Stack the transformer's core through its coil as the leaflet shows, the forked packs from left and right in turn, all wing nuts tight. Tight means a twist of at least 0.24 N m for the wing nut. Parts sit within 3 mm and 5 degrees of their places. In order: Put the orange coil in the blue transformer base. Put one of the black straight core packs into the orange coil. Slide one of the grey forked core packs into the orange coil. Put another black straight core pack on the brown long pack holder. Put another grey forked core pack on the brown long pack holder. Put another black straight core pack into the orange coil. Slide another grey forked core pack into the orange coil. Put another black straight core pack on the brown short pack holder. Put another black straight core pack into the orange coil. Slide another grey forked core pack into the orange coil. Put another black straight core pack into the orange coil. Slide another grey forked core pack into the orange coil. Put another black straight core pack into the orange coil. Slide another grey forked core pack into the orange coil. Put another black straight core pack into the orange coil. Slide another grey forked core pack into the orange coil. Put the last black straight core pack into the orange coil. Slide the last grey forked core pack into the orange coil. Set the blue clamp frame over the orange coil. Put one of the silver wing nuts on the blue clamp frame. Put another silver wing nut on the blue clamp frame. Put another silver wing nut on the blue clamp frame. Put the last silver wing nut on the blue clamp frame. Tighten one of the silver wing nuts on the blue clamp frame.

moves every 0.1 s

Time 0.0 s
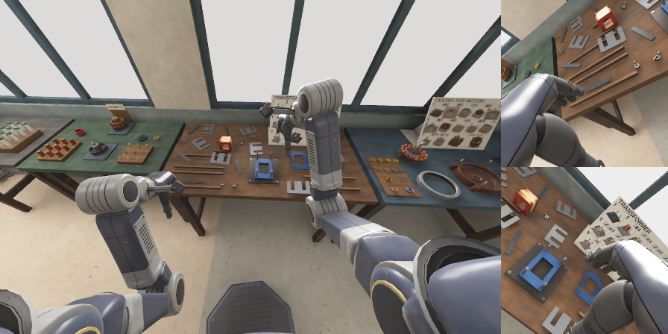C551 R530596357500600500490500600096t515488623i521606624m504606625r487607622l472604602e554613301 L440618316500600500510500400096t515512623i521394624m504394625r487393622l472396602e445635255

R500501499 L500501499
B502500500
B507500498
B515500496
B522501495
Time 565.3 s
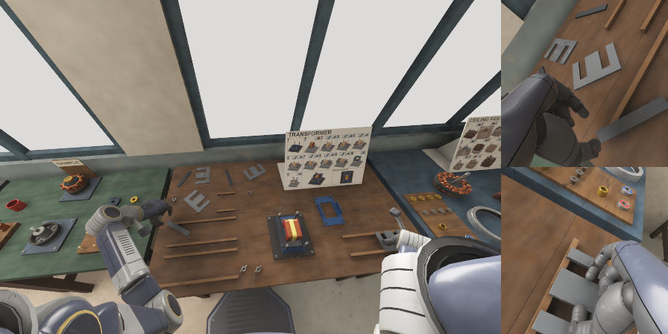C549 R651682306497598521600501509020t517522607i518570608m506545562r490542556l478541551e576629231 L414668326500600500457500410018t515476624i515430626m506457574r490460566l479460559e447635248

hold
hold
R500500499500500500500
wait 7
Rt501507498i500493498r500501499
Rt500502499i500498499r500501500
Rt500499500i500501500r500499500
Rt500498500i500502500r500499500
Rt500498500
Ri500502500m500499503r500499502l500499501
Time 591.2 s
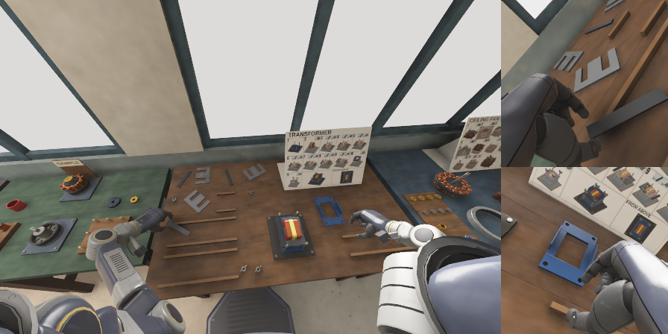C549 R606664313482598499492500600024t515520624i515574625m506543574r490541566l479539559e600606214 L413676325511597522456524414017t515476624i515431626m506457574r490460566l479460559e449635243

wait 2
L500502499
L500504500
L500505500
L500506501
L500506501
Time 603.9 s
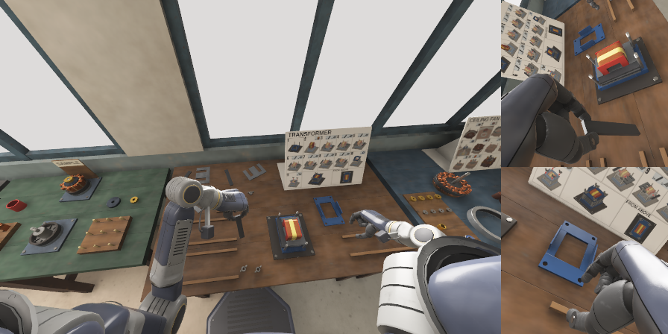C549 R606664313482598499492500600024t515520624i515574625m506543574r490541566l479539559e600606214 L493637314501600501406502467006t515468624i515439626m507455563r490457556l478458551e449635251

L529497499501506500500
L529497498501506499500
L528496498500507499500
L528496498500507499500
L528496498500506499500
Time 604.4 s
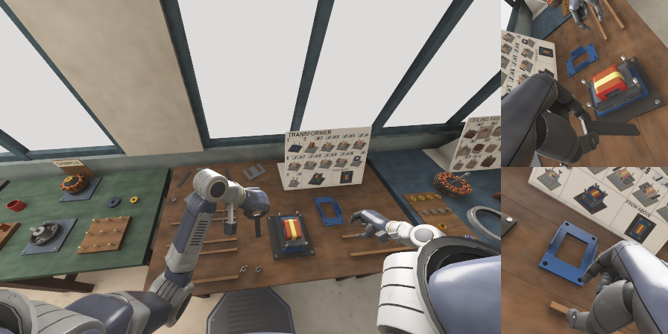C549 R606664313482598499492500600024t515520624i515574625m506543574r490541566l479539559e600606213 L510635313502600501402502479006t515468624i515439626m507455563r490457556l478458551e452633259

L528496498500506499500
L528497499501506500500
L528497499501505500500
L528498499500504499500
L529498500
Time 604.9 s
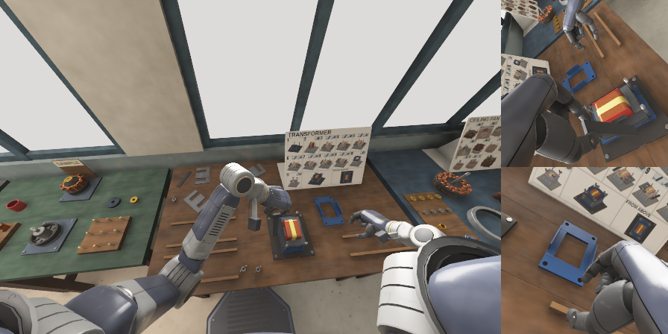C549 R606664313482598499492500600024t515520624i515574625m506543574r490541566l479539559e600606213 L526633313502600501401502488006t515468624i515439626m507455563r490457556l478458551e457630268

L529499501
L529499502
L528500501
L528500500
L529500500
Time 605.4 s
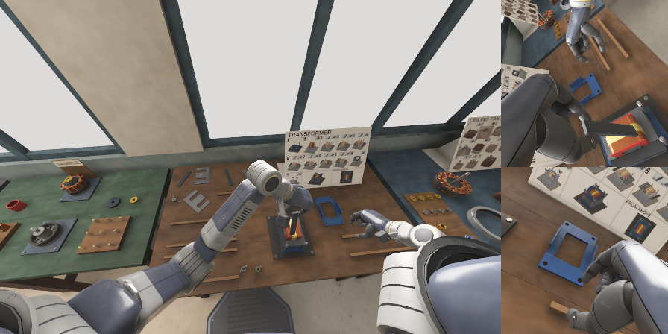C549 R606664313482598499492500600024t515520624i515574625m506543574r490541566l479539559e600606213 L542633314502600501401502488006t515468624i515439626m507455563r490457556l478458551e464626274

L529500500
L528501500
L525506500
L522511500
L513517499
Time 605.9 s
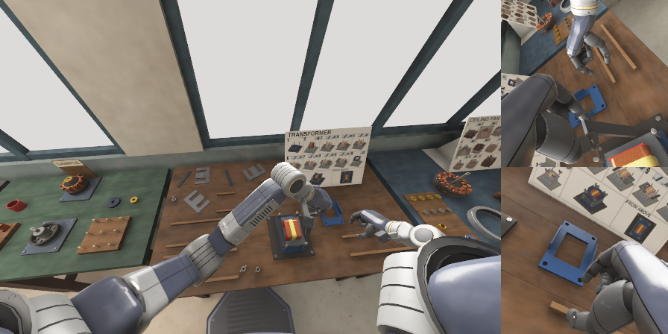C549 R606664313482598499492500600024t515520624i515574625m506543574r490541566l479539559e600606213 L557636315502600501401502488006t515468624i515439626m507455563r490457556l478458551e471621278

L503521499
L499520499
L498513500
L499507499
hold
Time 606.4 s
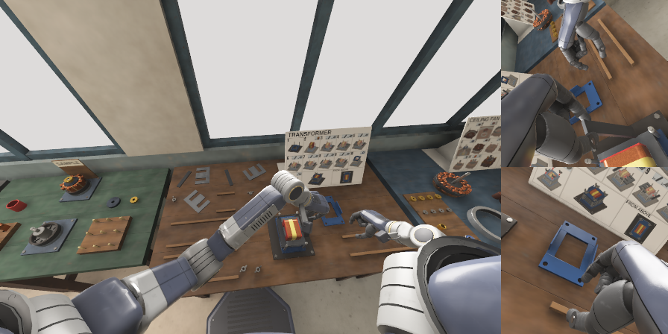C549 R606664313482598499492500600024t515520624i515574625m506543574r490541566l479539559e600606213 L557643315503600501401503488006t515468624i515439626m507455563r490457556l478458551e470623275

hold
hold
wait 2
L498500499
hold
hold
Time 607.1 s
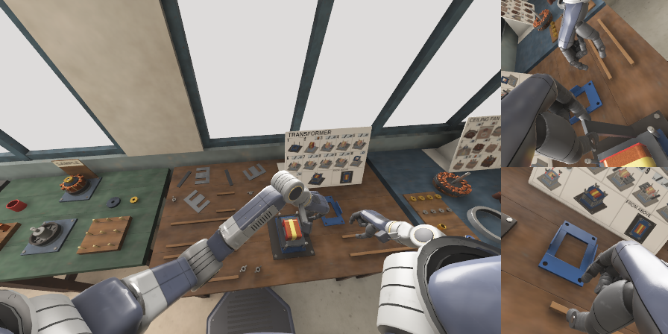C549 R606664313482598499492500600024t515520624i515574625m506543574r490541566l479539559e600606213 L557643315503600501401503488006t515468624i515439626m507455563r490457556l478458551e470623275

L499499499
hold
hold
L497502496500501500500
L495503493500502500500
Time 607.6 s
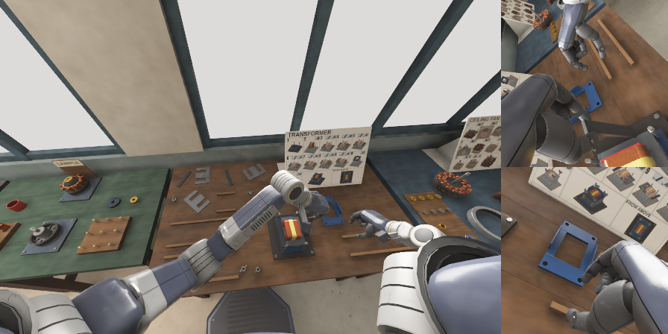C549 R606664313482598499492500600024t515520624i515574625m506543574r490541566l479539559e600606213 L557643315503600501401503488006t515468624i515439626m507455563r490457556l478458551e469623275

L494504490500502500500
L493504489500502499500
L494505495500502499500
L496505503
L498505509
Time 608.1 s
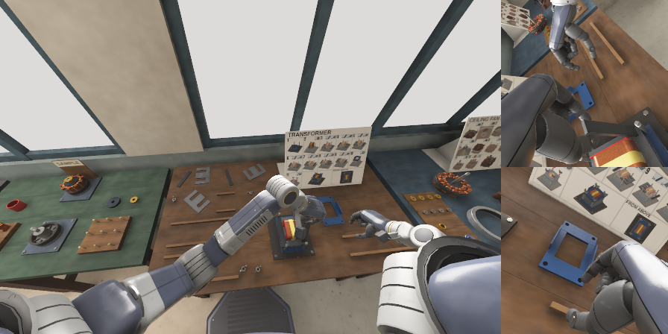C549 R606664313482598499492500600024t515520624i515574625m506543574r490541566l479539559e600606213 L554646312503600501400503492006t515468624i515439626m507455563r490457556l478458551e467625273

L498504511
L498505512
L497506511
L497506510
L497507510
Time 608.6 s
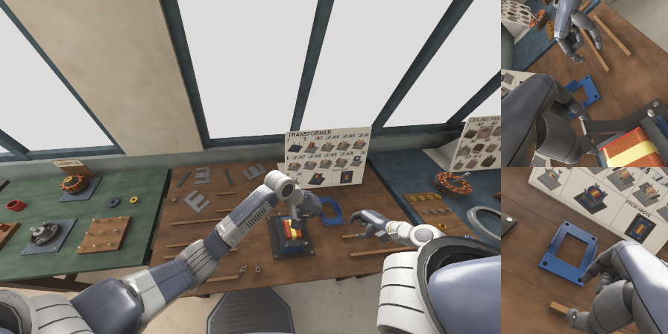C549 R606664313482598499492500600024t515520624i515574625m506543574r490541566l479539559e600606213 L553648319503600501400503492006t515468624i515439626m507455563r490457556l478458551e467624275

L498508510
L498509510
L498510510
L498510509
L498510508
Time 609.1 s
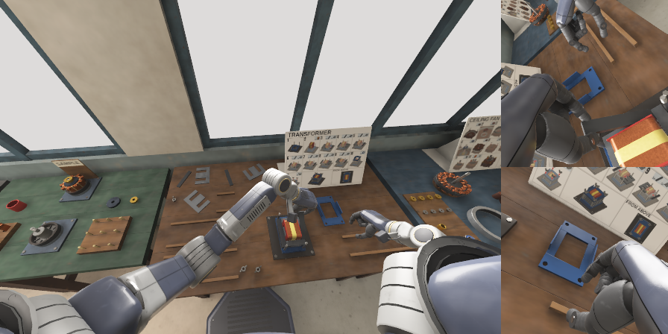C549 R606664313482598499492500600024t515520624i515574625m506543574r490541566l479539559e600606213 L553653325503600501400503492006t516468624i515439626m507455563r490457556l478458551e468623277

L498510507
L498512504
L499513502
L499514500
L499514499
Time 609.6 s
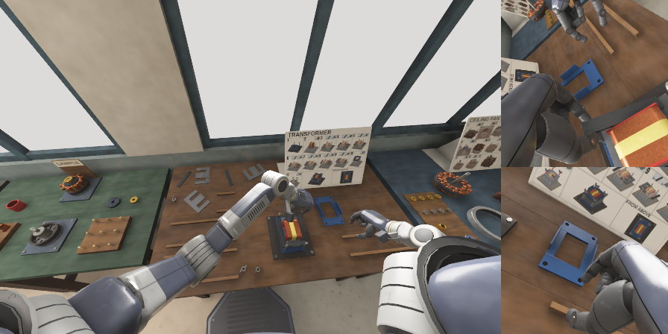C549 R606664313482598499492500600024t515520624i515574625m506543574r490541566l479539559e600606213 L552660328503600501400503492006t516468624i515439626m507455563r490457556l478458551e468622277

L499514499
L499513499
L500512499
L500511499501500500500
L500509500
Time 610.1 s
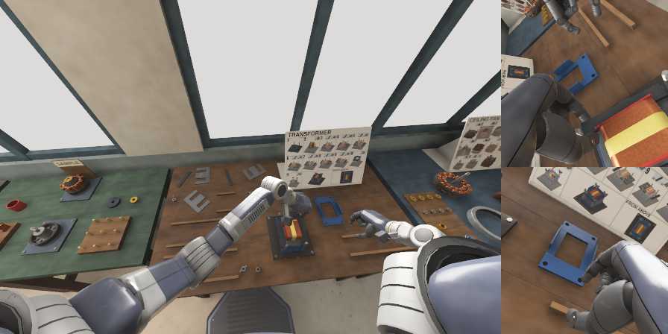C549 R606664313482598499492500600024t515520624i515574625m506543574r490541566l479539559e600606213 L553666328504600501400504492006t516468624i515439625m507455563r490457556l478458551e468623277

L499509499t500488497i502514495
L500505499
Lt500495499i501504499
Lt500496499i500502500
Lt500499500i500499501
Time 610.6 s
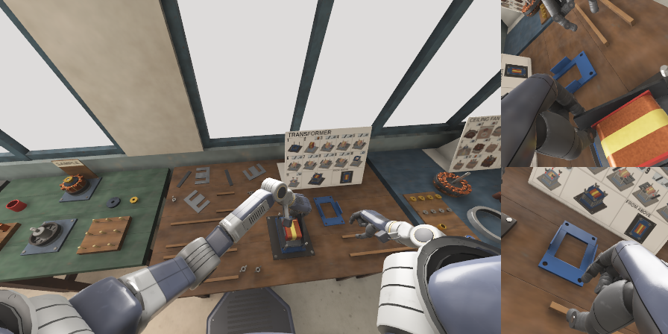C549 R605664313482598499492500600024t515520624i515574625m506543574r490541566l479539559e600606213 L552668328503600501400503492000t516459622i517448623m507455563r490457556l478458551e468623276

Lt499500500m500500501r500501501l500500501
L498502499m499501502r500501502l501500502
L497503499t500499500l501501502
L497503499m500501502r500500502
L497501498
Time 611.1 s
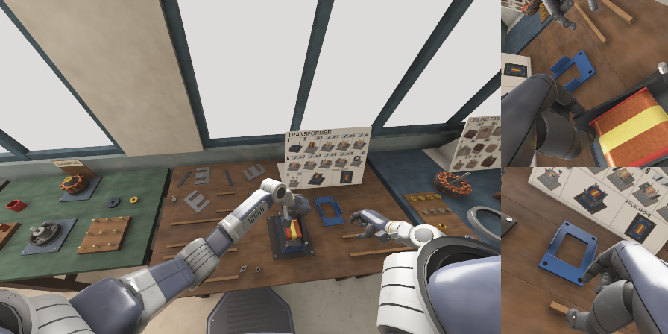C549 R606664313482598499492500600024t515520624i515574625m506543574r490541566l479539559e600606213 L552669328503600501400503492000t515460623i517447624m506456565r490458558l479459553e467623276

Li500501500
hold
L499501499t500500501i499500500m500500502r500501501l500500502
Lt500505501i499495501r500502503l500500503
Lt500508501i499492501m499500507r500501503l500501503
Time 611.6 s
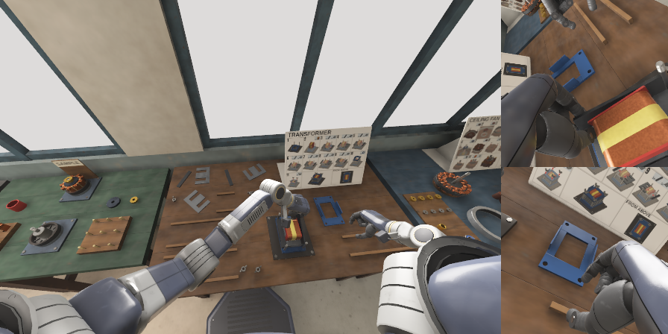C549 R606664313482598499492500600024t515520624i515574625m506543574r490541566l479539559e600606213 L551669328503600501400503492000t515461624i516445624m507456567r490459560l479460554e467624276

Lt500508501i499492501r500503504l501502504
Lm500500505r500502503
Lt500504500i499496500m500500502r500501503
Lt500504500i500496500m500500502l500500501
Li500497500m500500501r500499501
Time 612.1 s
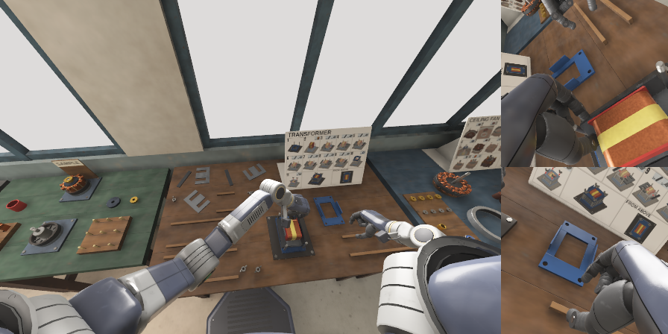C549 R606664313482598499492500600024t515520624i515574625m506543574r490541566l479539559e600606213 L551669328503600501400503492009t515470624i515436625m506456574r490461565l479462558e467624276

Lr500499501l500499501
hold
hold
hold
Li499500500
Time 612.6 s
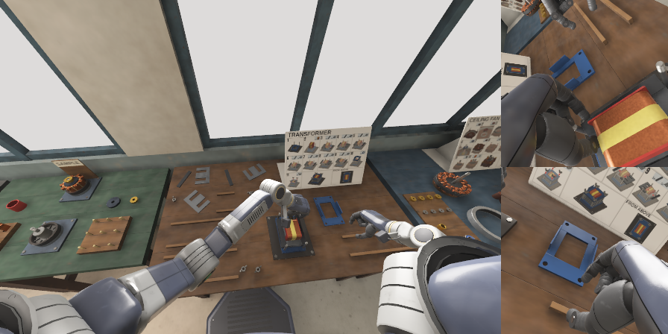C549 R606664313482598499492500600024t515520624i515574625m506543574r490541566l479539559e600606213 L551669328503600501400503492012t515472625i515434625m506456574r490460566l479461559e467624276

Lt500503500i499497500
hold
Lt500502500
hold
Lt500504500i500497500
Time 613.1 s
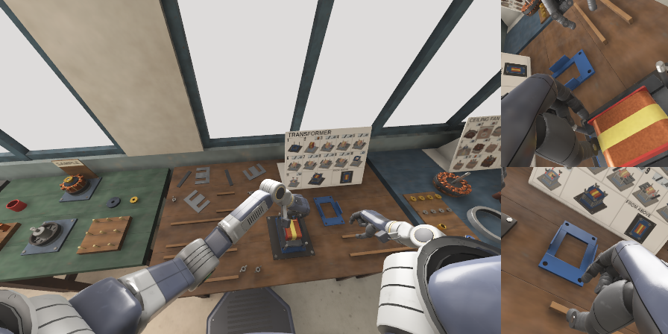C549 R606664313482598499492500600024t515520624i515574625m506543574r490541566l479539559e600606213 L551669328503600501400503492016t515475625i515431625m506456574r490460566l479461559e467624276

hold
Lt500503500
hold
Li500499500
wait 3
L500491499
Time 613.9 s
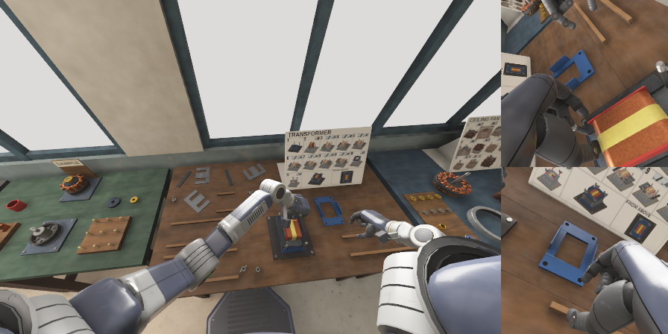C549 R606664313482598499492500600024t515520624i515574625m506543574r490541566l479539559e600606213 L551669327503600501400503492021t515478625i515428626m506456574r490460566l479461559e467624276

L500481500
L499476500
L498477499
L499477499
L499478499
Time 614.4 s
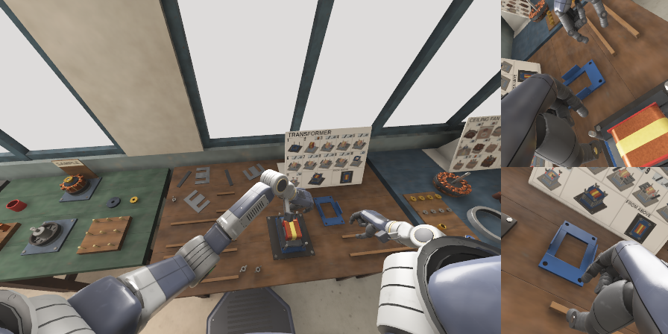C549 R606664313482598499492500600024t515520624i515574625m506543574r490541566l479539559e600606213 L552656328503600502400503492021t515478625i515428626m506456574r490460566l479461559e467623277

L499487499
L499496499
hold
hold
L493500502499496499500t500501500i500499500
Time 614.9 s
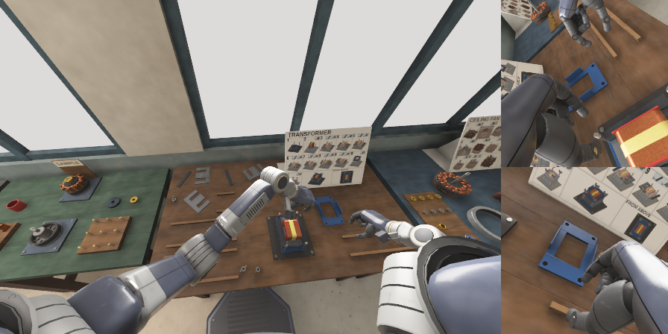C549 R606664313482598499492500600024t515520624i515574625m506543574r490541566l479539559e600606213 L551653328503600501400503491021t515478625i515428626m506456574r490460566l479461559e468622278

L485500504499491499500
L477500504499487499500
L473500505499484498500
L471500505499483498500
L471500505499483498500
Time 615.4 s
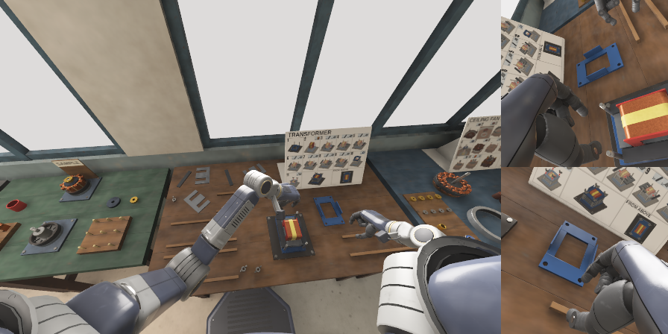C549 R606664313482598499492500600024t515520624i515574625m506543574r490541566l479539559e600606213 L538653331507600500407506464022t515479625i515427626m506456574r490460566l479461559e461628271

L471500506499483498500
L472500507499483499500
L472500506499483499500
L472500505499483498500
L472500506499483498500
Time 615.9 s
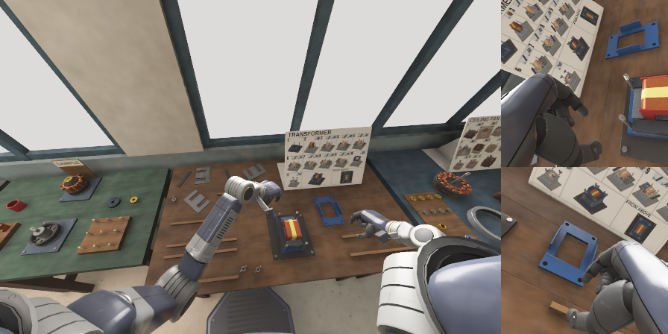C549 R606664313482598499492500600024t515520624i515574625m506543574r490541566l479539559e600606213 L523652335510599501424508436022t515479625i515427626m506456574r490460566l479461559e455632262

L472500507499483499500
L472500506499483499500
L471500505499483498500
L471500505499482498500
L471500505499482498500
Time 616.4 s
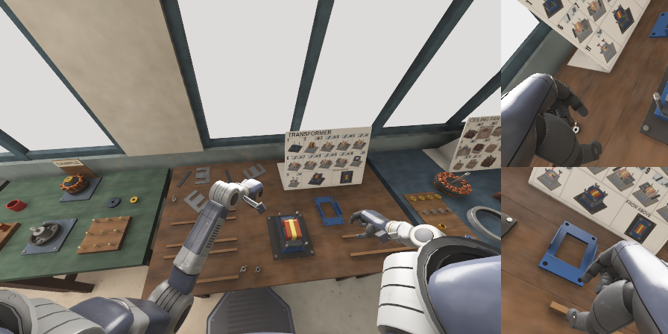C549 R606664313482598499492500600024t515520624i515574625m506543574r490541566l479539559e600606213 L508652339513599503450509414022t515479625i515427626m506456574r490460566l479461559e452634254

L472500505499483498500
L473501506499483499500
L472501507499483499500
L472501506499483498500
L472500506499483498500
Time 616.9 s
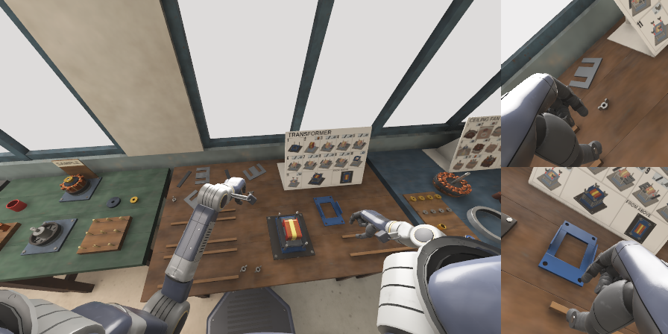C549 R606664313482598499492500600024t515520624i515574625m506543574r490541566l479539559e600606213 L493652343516599505481508402022t515479625i515427626m506456574r490460566l479461559e451635249

L472500506499483498500
L471500506499483498500
L471501506499483499500
L469505506499483499500
L467509507499483498500
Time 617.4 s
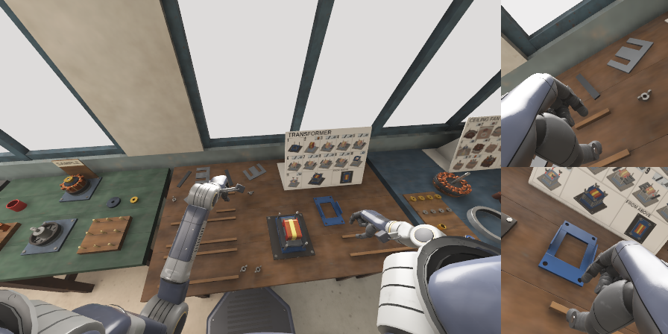C549 R606664313482598499492500600024t515520624i515574625m506543574r490541566l479539559e600606214 L477653347517598508514506401022t515479625i515427626m506456574r490460566l479461559e450635248

L467513506499483498500
L468516505499483498500
L467518505499483498500
L467517506499483499500
L466517506499482499500
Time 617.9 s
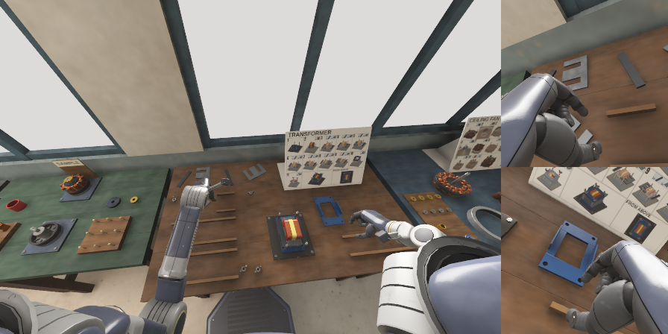C549 R606664313482598499492500600024t515520624i515574625m506543574r490541566l479539559e600606214 L459661351517598512545503411022t515479625i515427626m506456574r490460566l479461559e450635247

L467517506500482498500
L467515505500483498500
L468513505499484498500
L471513505499484499500
L474512505499486499500
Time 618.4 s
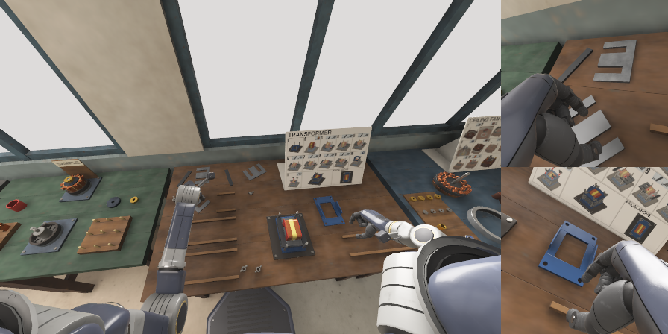C549 R606664313482598499492500600024t515520624i515574625m506543574r490541566l479539559e600606214 L442669355516597515571499429022t515479625i515427626m506456574r490460566l479461559e450635250

L480509503499489499500
L486506502500493499500
L493504500500497500500
hold
hold
hold
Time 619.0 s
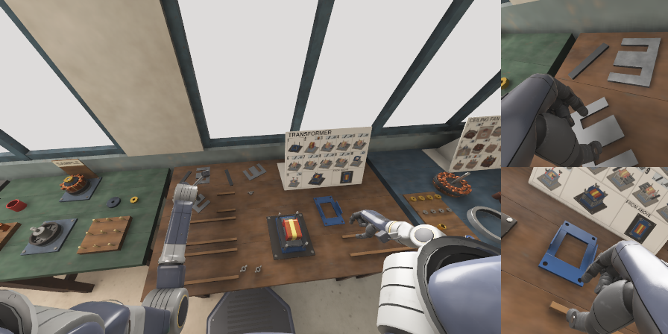C549 R606664313482598499492500600024t515520624i515574625m506543574r490541566l479539559e600606213 L437671356516597516577498436022t515479625i515427626m506456574r490460566l479461559e451634252

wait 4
Lt500501500i500498500
Lt500508501i499490501
Lt500520501i499479501
Lt500527499i500476499
Lt500525498i501478497
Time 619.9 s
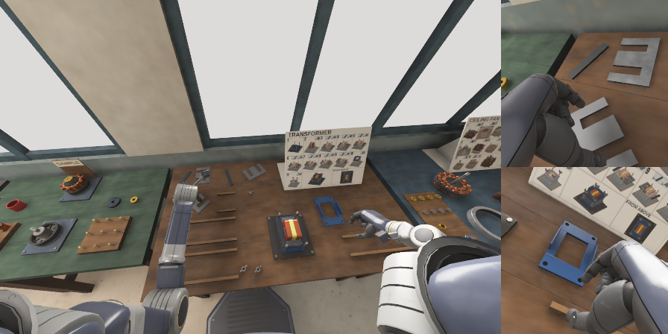C549 R606664313482598499492500600024t515520624i515574625m506543574r490541566l479539559e600606213 L437671356516597516577498436050t515497626i514407627m506456574r490460566l479461559e451634252

hold
hold
L500501500
Lt501501500
L499503499t501487502i500508502
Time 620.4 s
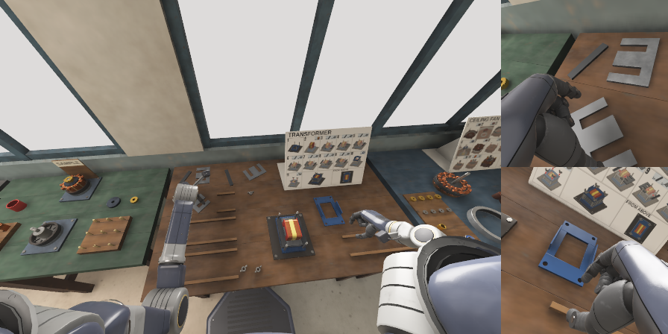C549 R606664313482598499492500600024t515520624i515574625m506543574r490541566l479539559e600606213 L438671356516597516577498436072t515512623i515395624m506456574r490460566l479461559e451634252

L499506498t500484501i500511502
L499510498t500487501i500512501
L498512499500499500500t500493500i500511495
L498514499i500511490
L498514499t500500497i501513483
